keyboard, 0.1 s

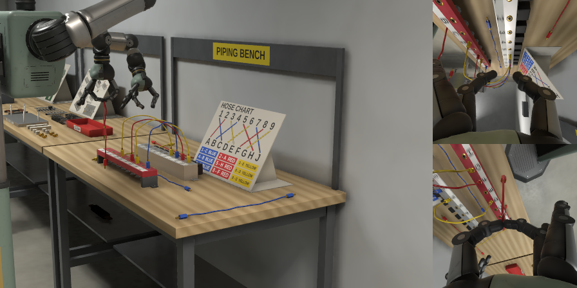R -429 324 2281, -1 100 1, -98 0 -20, 0, tips 0 -11 129, 23 89 140, 0 5 131, -23 78 145. L -290 370 2517, 27 76 -59, 91 0 42, 28, tips 0 23 145, 23 -102 129, 0 -22 147, -23 -102 129. Base. Camera 608, 0 21 98, 100 0 0

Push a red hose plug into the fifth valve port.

L> x1
